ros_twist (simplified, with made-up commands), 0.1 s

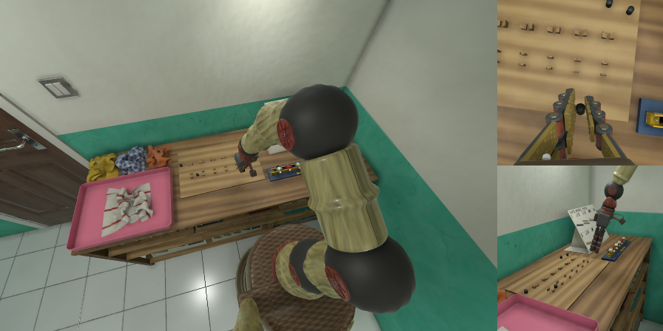R 521 81 121, 27 5 -96, 16 -99 0, 14. Base. Camera 42 176 933, 50 -13 -85, -25 -97 0

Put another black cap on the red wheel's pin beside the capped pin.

twist: {linear: {x: 0.005, y: -0.071, z: 0.026}, angular: {x: -0.07, y: 0.55, z: -0.15}}
gripper: {position: 0.010}
cmd_vel: {linear: {x: 0.000, y: 0.000}, angular: {z: 0.00}}
